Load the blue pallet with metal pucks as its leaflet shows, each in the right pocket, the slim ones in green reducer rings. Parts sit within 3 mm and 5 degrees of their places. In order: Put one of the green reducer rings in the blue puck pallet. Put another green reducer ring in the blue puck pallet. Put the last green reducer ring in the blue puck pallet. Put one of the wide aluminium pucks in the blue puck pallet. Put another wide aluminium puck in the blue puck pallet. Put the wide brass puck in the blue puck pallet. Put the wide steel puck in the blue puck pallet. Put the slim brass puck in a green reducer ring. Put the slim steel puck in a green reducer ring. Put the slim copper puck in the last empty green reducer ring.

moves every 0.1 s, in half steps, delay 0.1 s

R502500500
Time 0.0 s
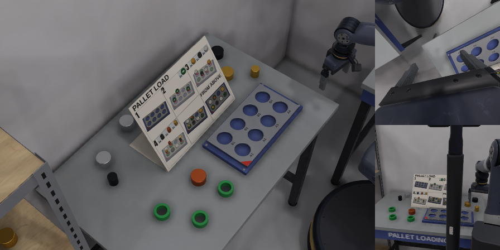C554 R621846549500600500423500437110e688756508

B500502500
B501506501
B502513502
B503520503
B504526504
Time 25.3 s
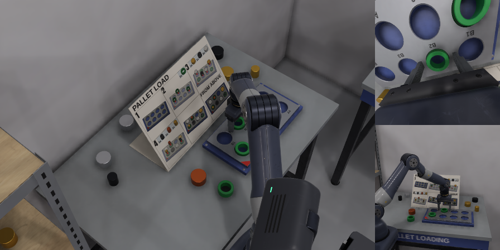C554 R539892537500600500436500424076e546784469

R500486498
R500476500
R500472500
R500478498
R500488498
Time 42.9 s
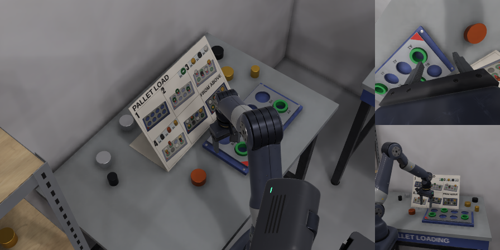C554 R524878501502600494413499451076e542766442

R424496441506490504500
R421498443506490504500
R419500443506490506500
R419498443506488506500
R417498443506488506500
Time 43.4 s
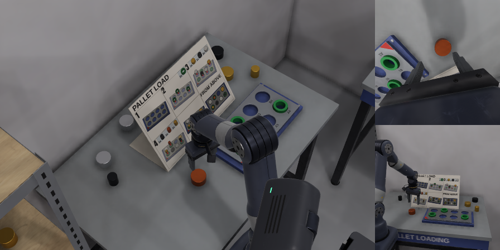C554 R502877485498600500418498443076e537762431

R417498447506490506500
R417498451506490506500
R412498458506490504500
R408500470506490504500
R405502486506492506500
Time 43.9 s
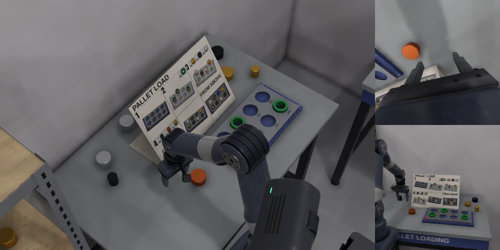C554 R479877471493600506424499435076e529762425

R402502500506492506500
R407502518504492504500
R410502532504492504500
R415504545504492504500
R420506555506492504500
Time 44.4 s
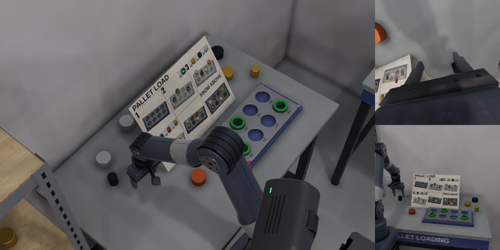C554 R452878473489599510430499429076e515769429

R424506561506494504500
R426506563504494504500
R428508562
R430512558502496504500
R439516552504496504500
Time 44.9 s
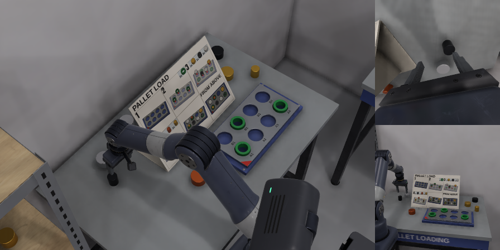C554 R430880489486598512434500425076e501783440

R447518547
R458520537
R470522530
R479516523
R485512517
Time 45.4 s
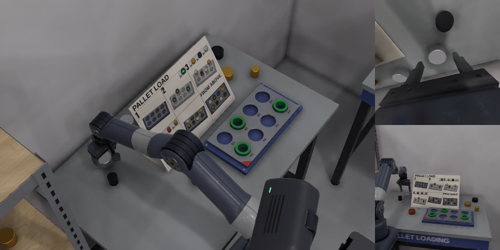C554 R416886501484598513435500424076e491798448

hold
R500500502
hold
hold
hold
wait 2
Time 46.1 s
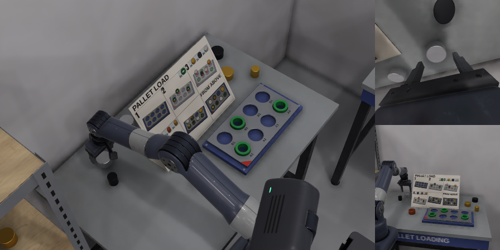C554 R414887503484598514435500424076e489802449

R504498500
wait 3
R502508500
R502520502
R502528502
R502532500
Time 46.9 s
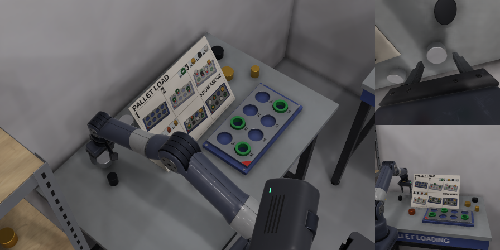C554 R414890504484598514435500424076e489803450

R502528500
R502520500
R502510500
hold
hold
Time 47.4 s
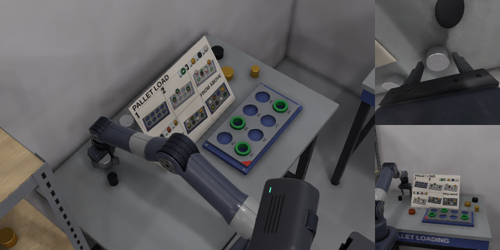C554 R414896504484598514435500424076e487806451

R502498500500500500464
hold
hold
hold
hold
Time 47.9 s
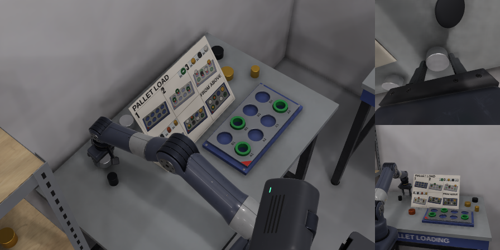C554 R414896504484598514435500424055e487806451

hold
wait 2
R502484498
R502470498
R502450500
R504438496
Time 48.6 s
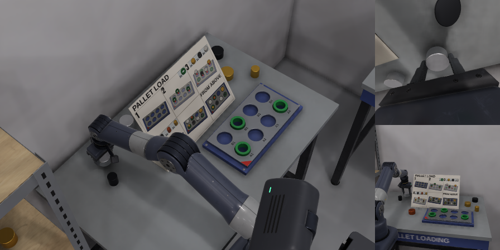C554 R414892504484598513435500424055e488805450

R521428485
R540432468500502500500
R563450452
R576474439500502500500
R584490433500504500500
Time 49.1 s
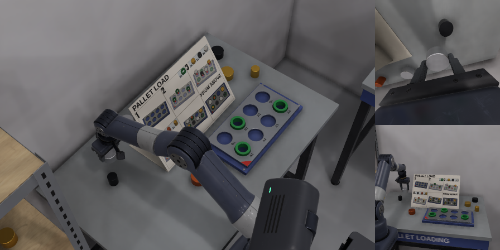C554 R424877496484598514434500424055e496789444

R585496431500506498500
R584496433
R584494435498504500500
R586494435498506500500
R586496437500506500500
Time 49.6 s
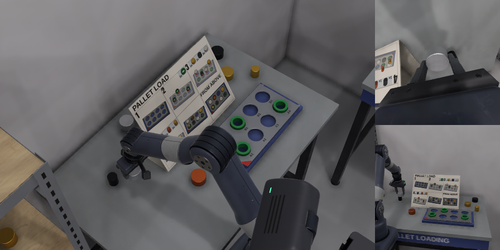C554 R447876477485598515431500428055e512771431

R590496446500506500500
R597496460498508500500
R599496490498508498500
R601496518500508498500
R596496542500506500500
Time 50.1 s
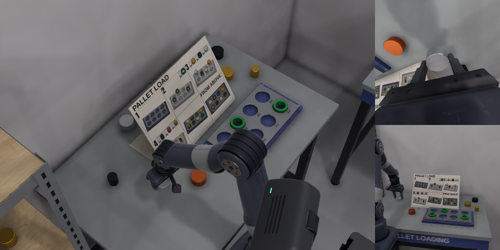C554 R473876468486598515426500432055e529761421

R591496556500506500500
R588496560500508498500
R588498562500508498500
R590498562500508498500
R588498560500508498500
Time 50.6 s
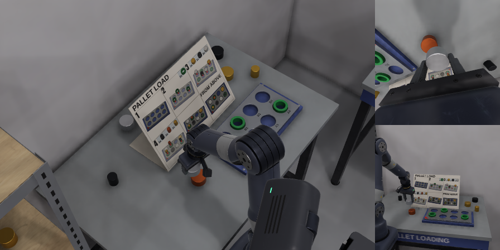C554 R498875482487598516422500437055e539759423

R588498562502508500500
R588498566502506500500
R586500566500506498500
R586500568500506498500
R584500569500506500500
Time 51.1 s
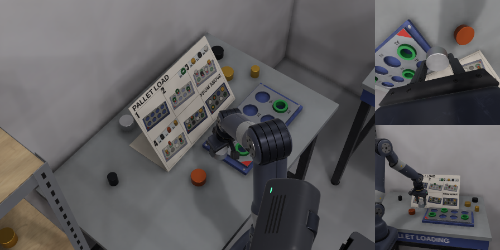C554 R522876499488598517418500443055e545760429

R582502569500506500500
R580502573502506498500
R577502575502506498500
R577502575
R577500575500504500500
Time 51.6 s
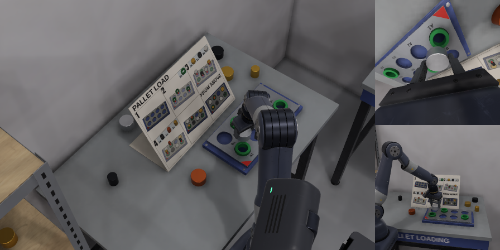C554 R544876518489598518415500447055e552764441

R574500573
R568502568500502498500
R562508560502502498500
R553512549502502500500
R538520534
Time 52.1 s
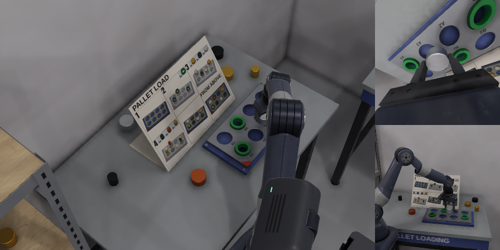C554 R563878537490598518414500449055e560773456

R525528522
R511528509
R504520500
R500510498
hold
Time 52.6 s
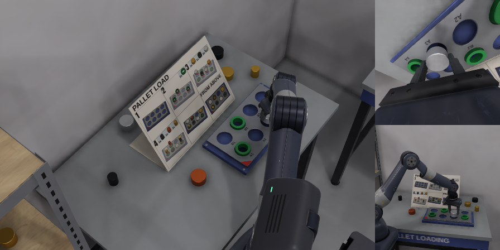C554 R567885541489598518414500449055e563778462

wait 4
R498498498
hold
hold
hold
R500504496
R500508496
R500510498
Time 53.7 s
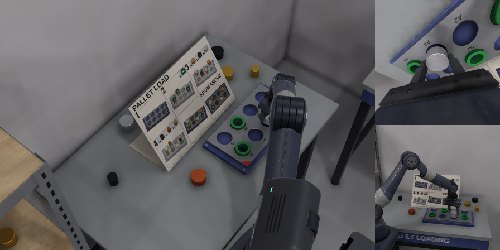C554 R567886541489598518414500449055e563779463

R500508498
hold
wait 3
R498500500
R500504500
R500506498
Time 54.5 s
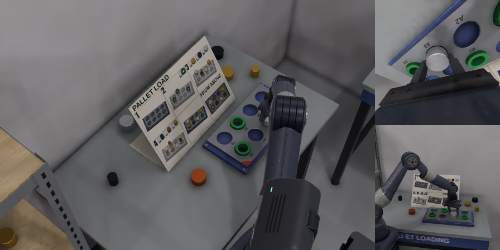C554 R567888541489598518414500449055e563779464

R500508498
R498508498
R498506498
R500504498
hold
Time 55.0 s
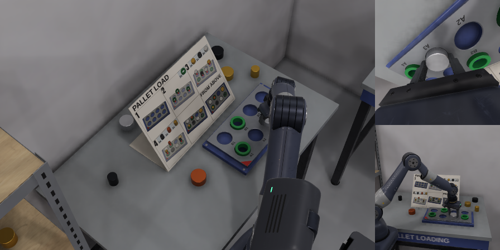C554 R567891541489598518414500449055e563780465

hold
hold
R500500500500500500514
R500500500500500500513
R500498498
hold
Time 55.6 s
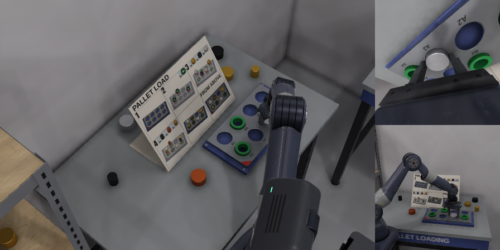C554 R567891541489598518414500449065e563781465

R500492498
R500482498
R500472498
R500466498
R500470500
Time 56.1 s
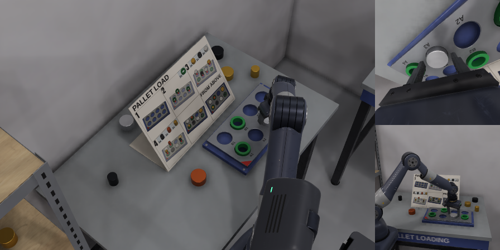C554 R567888540489598518414500449068e563779463

hold
R498496498
hold
hold
R491496491
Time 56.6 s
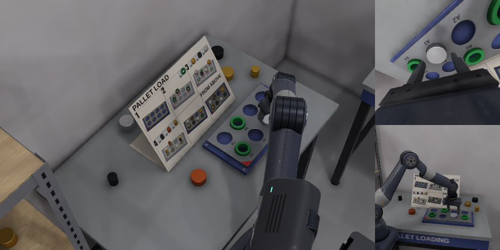C554 R567884540489598518414500449068e563778462

R477492479
R460488463500498498500
R447484451500494496500
R434480438501488492500
R426478431501482490500
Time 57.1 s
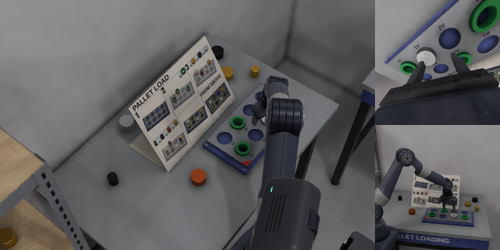C554 R559882533491598518415502448068e558773456

R424478429503478486500
R422480429503474484500
R426484435501470482500
R430488441501468482508
R433490446501468482500
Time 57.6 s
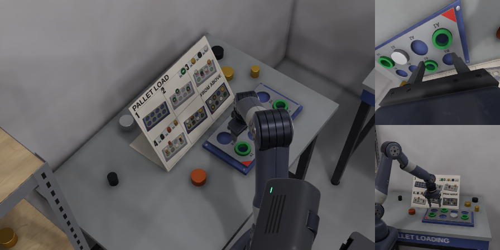C554 R538876515501598519430514430068e548764440

R437494450501468480500
R441496456503468480500
R441496458503468482500
R442498460501468482500
R442500462501468482500
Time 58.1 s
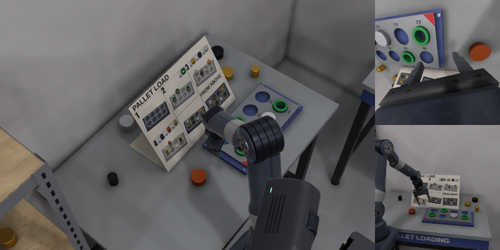C554 R520875502512596524458527413076e540761431

R444500462501468482500
R446498463503468480500
R444498464503468480500
R444500464501468482500
R446500467501468482500
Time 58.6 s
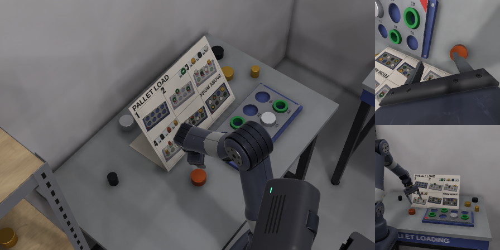C554 R504874491522592532492534406076e532762427

R448498467503468482500
R446498468503468480500
R444500470503468480500
R444502474501468482500
R439498478501468482500
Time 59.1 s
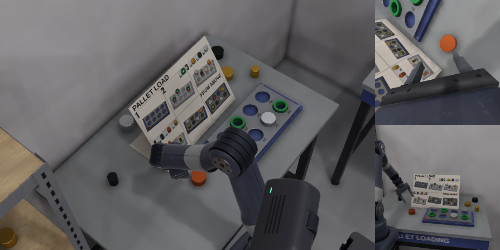C554 R489874482528587542528534410076e522764424

R437500486503468480500
R434502492503468480500
R432502502501468482500
R429502512503468482500
R428504523503468482500
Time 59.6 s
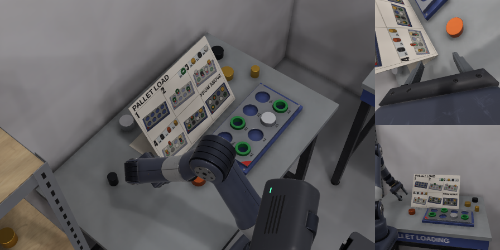C554 R470875479529580552560527425076e510770423

R428506531503468482500
R431506544503468482500
R428504554503466482500
R428504564503468482500
R425506571503468482500
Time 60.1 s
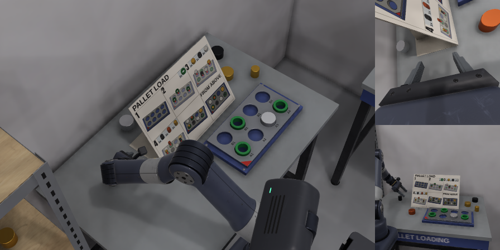C554 R450876489525574562584516448076e496780427

R425508575503472484500
R425508577503474486500
R433510582503480490500
R442512589502486494500
R462516596502490496500
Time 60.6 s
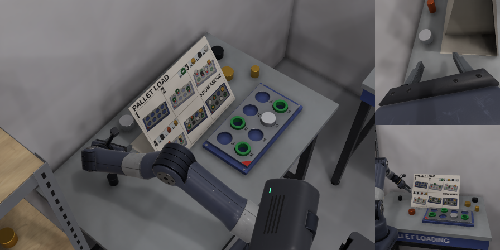C554 R429879510520569569595502470076e485798437

R486518597
R512518591
R533518582
R538514569
R535510554
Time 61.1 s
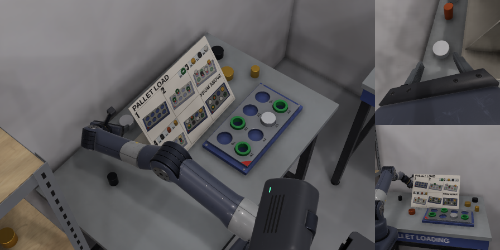C554 R427884535519568570597500474076e482814450

R526508540
R520506527
R511502513
hold
R502498500
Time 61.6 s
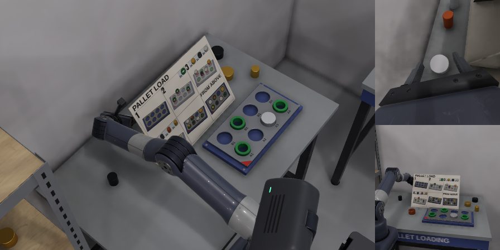C554 R433887545518568571597501474076e485817455

hold
R502500500
R502508500
R502518500
R502524502
R502528504
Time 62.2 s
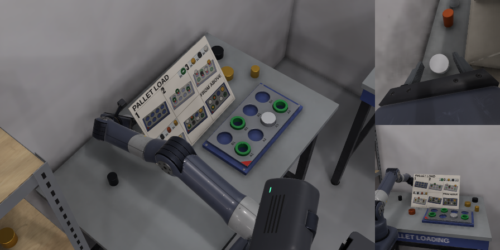C554 R433889545518568571597501474076e485818456

R502526502
R502520502
R502510500
hold
hold
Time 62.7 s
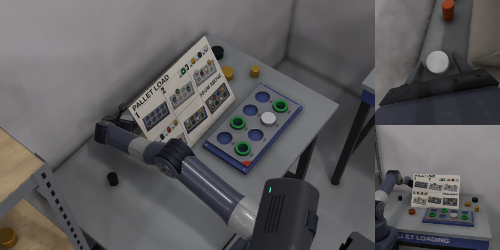C554 R433895546518568571597501474076e484822457

R502498498500500500464
hold
hold
R502498500
hold
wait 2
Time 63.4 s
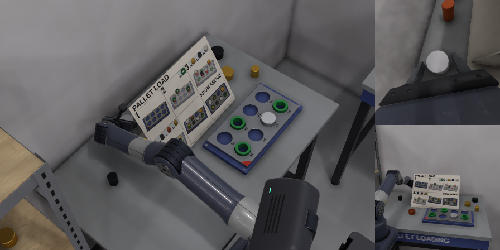C554 R433895546518568571597501474065e484822457

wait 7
R504498500
hold
hold
hold
R502484500
R500468498
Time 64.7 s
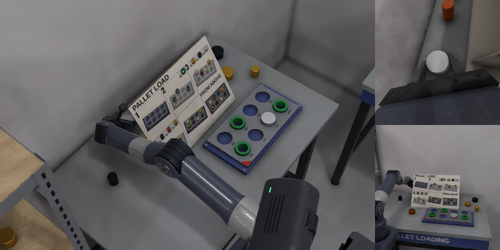C554 R433895546518568571597501474055e484822457

R495452490
R486444475
R471448448
R459464425
R458476411
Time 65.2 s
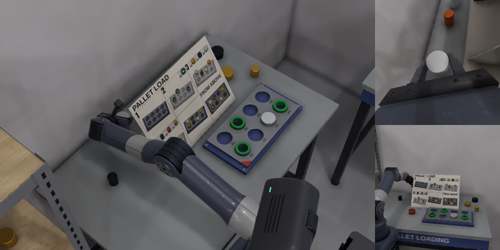C554 R429884540518568571597501474055e484815452

R468482408
R494484405
R524486405
R550486411
R565488422
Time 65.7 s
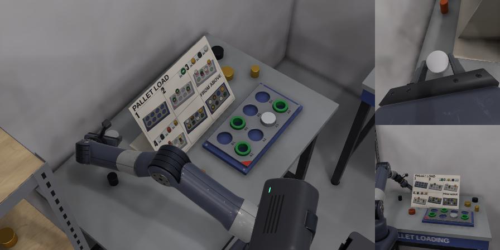C554 R424879514518568571597501474055e482803439

R575488429
R581488431
R583488431
R584488433
R586488437500504500500
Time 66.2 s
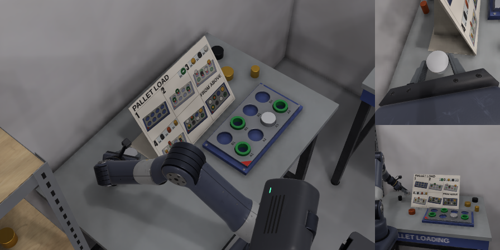C554 R444877494518568571597501475055e494783428

R590488446498506500500
R597490462498508498500
R603492481500508498500
R606496509500508500500
R600498532500510500500
